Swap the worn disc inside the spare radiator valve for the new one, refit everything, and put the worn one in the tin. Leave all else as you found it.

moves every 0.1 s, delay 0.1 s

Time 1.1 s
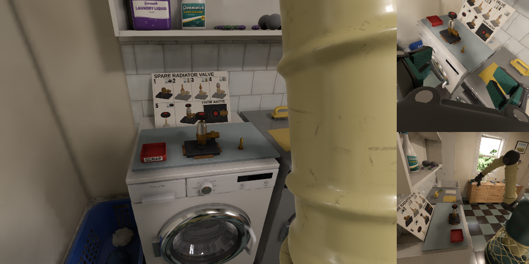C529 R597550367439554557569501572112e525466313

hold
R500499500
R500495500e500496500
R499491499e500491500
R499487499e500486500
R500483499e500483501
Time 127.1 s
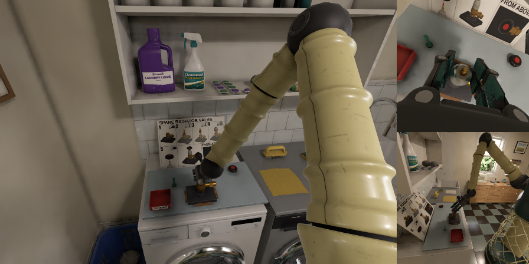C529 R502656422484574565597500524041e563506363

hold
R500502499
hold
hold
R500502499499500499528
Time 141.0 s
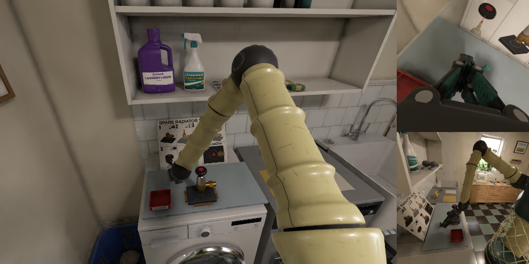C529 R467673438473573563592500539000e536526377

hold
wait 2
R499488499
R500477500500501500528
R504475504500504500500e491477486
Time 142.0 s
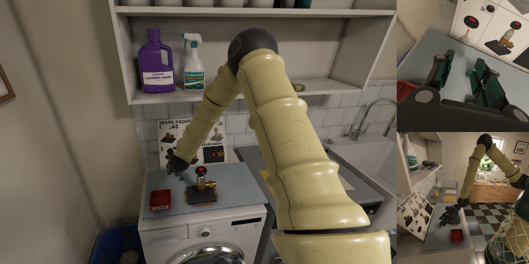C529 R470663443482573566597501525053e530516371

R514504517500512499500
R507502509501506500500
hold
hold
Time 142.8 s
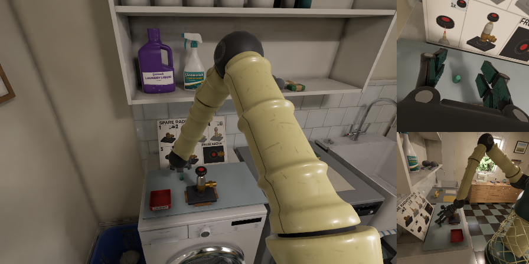C529 R477664451495572569600500506070e523518371

R499520500e494515507
R499515500e498512506
R500508499e500507504
Re501503502
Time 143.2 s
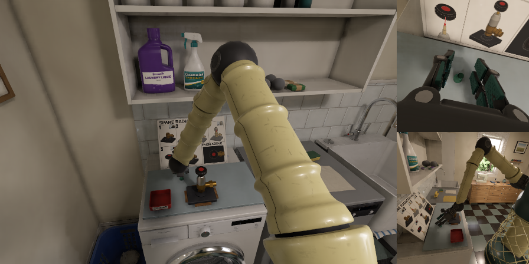C529 R476672450496572569600500506044e522524374

R500499499
R500500499500500500460
R500500499500500500460
R500499499500500500460
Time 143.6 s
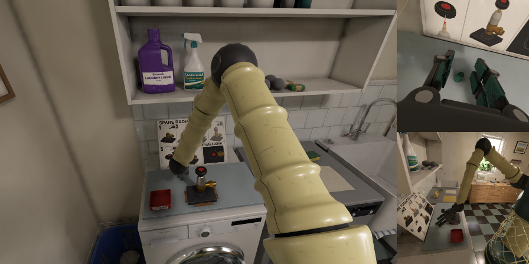C529 R476673450495572569600500506044e522525375

R500499500500500500468
hold
hold
hold
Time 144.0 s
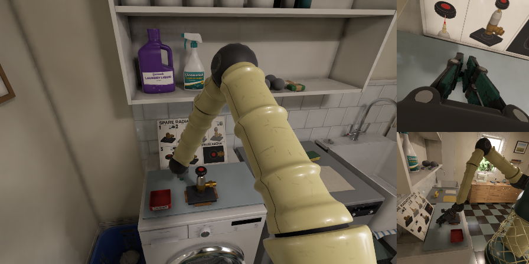C529 R476673450495572569600500506011e522524375

hold
R498488497500499500500
R494478491500497499500
R486476477500492500500
R477481463500487500500
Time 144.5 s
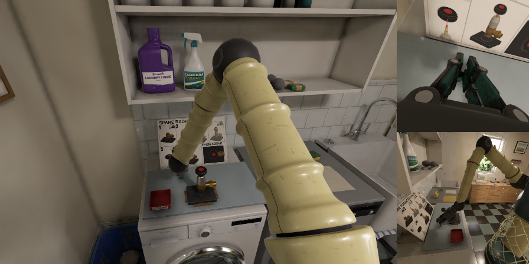C529 R475668449494572569600500508011e523520372

R472488456500483500500e512486493
R470494453500481500500
R469499451499481500500
R470500453499482500500e506500501
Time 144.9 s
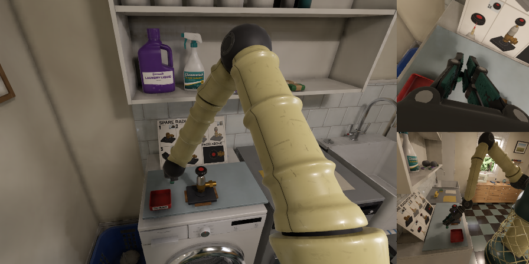C529 R464662431478572566595500532011e528514370

R476501461500486500500e500501501
R482501472500492500500e498502501
R490501485500496501500e499502501
R497501495e500501501
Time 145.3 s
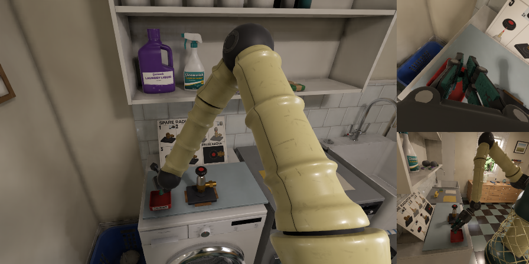C529 R454662415466572560587499549011e528514370

Re501501501
hold
R500502500
R500510500
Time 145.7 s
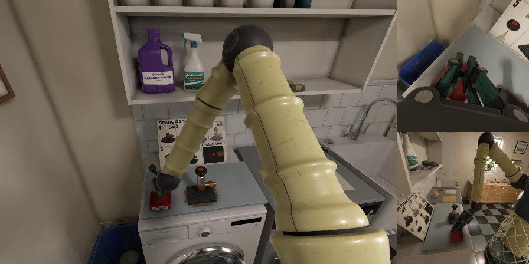C529 R452663413464572559586500551011e528515370

R500518500
R500520500
R500516500
R500512499
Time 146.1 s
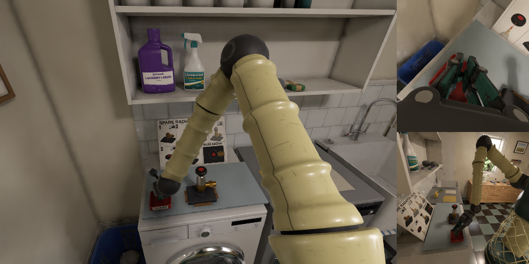C529 R452669413465572559586500551011e527520373

R500508499
R500506499
hold
hold
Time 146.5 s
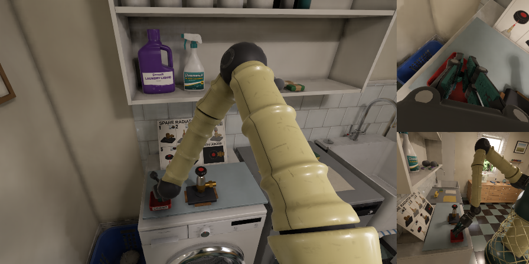C529 R452672413464571560586500551011e528524376

R500506499499500499533
hold
hold
hold
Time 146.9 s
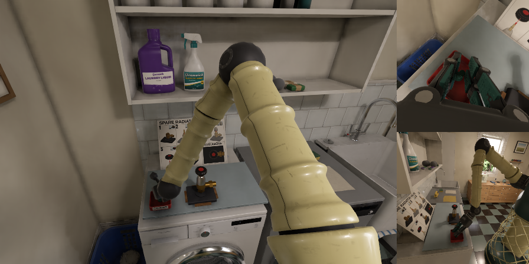C529 R452673413465572559586500551029e527524375

hold
hold
R500494500
R500483500e502483491
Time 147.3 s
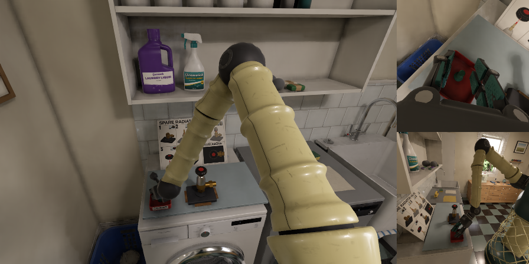C529 R452673413465572559586500551044e527524375

R502470496500500500525e505472485
R506462488e509465480
R512460479500500500540e514462477
R517462472500500500536e518463475
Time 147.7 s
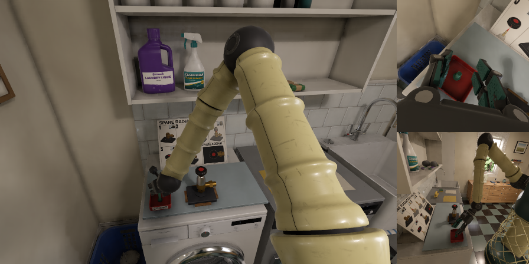C529 R454662410465572559586500551062e530513369

R520466468500500500527e520465475
R522470465
R519475468
R515483475
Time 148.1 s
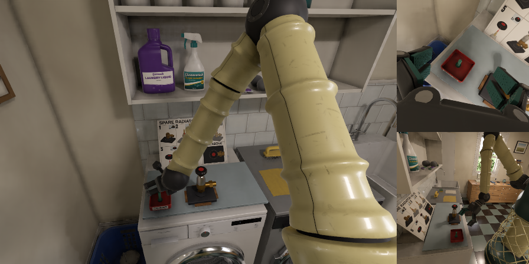C529 R462646396464572559586500552112e539498358

R509490485
R503497494
R500500499
hold
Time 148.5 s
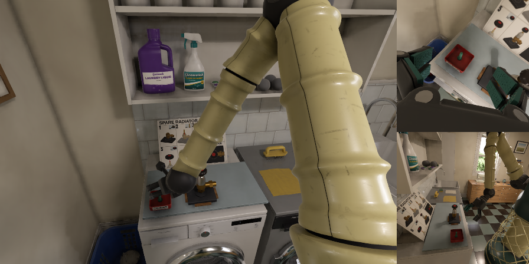C529 R466641389464572559586500552112e544493354

hold
hold
hold
hold
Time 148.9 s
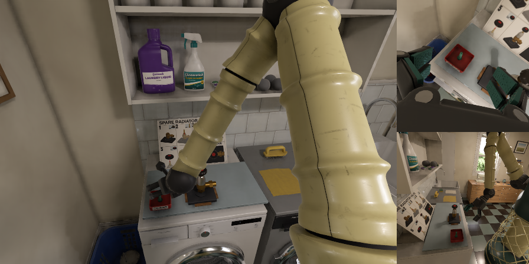C529 R466641389464572559586500552112e544493354

hold
hold
hold
hold
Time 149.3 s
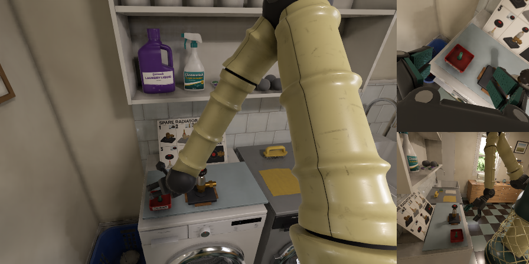C529 R466641389464572559586500552112e544493354

hold
hold
hold
hold
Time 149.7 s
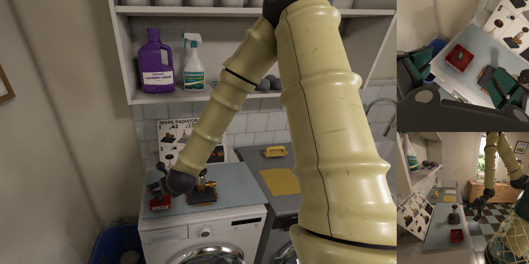C529 R466641389464572559586500552112e544493354

done
